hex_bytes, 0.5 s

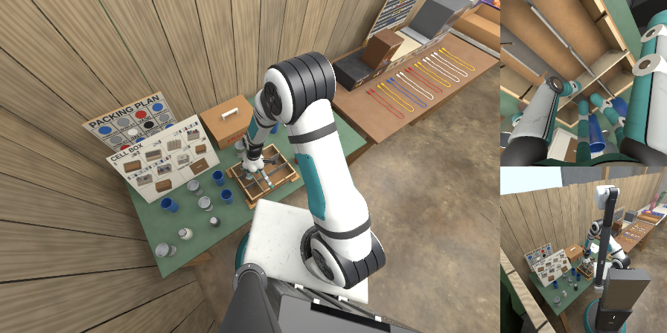R 16 868 372, 1 99 -13, -88 -5 -47, 24, tips 0 -20 147, 113 -37 129, 12 16 147, -12 16 146, -110 -36 132. Base. Camera 965, 0 90 43, 100 0 0

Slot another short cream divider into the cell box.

82A5C063482677EA88E0B8008227F78008008007EB7EA7FA80D7FB800800800800800800800
